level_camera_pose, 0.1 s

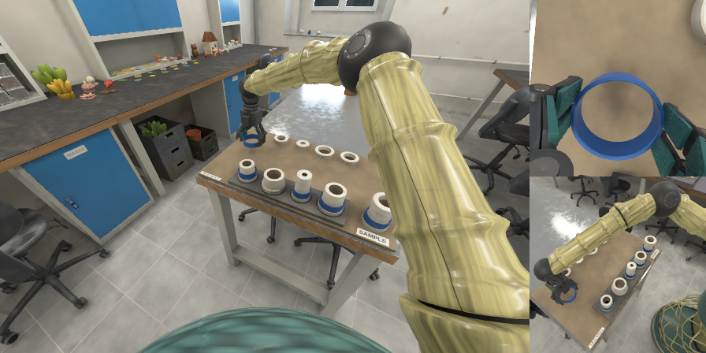R -56 467 775, 0 100 -1, 88 0 -47, 85. Base. Camera 1401, 0 67 74, 100 0 0
R486617444500600499588500453085 B500500500

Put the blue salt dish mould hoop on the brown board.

R483622450500600500588500453074
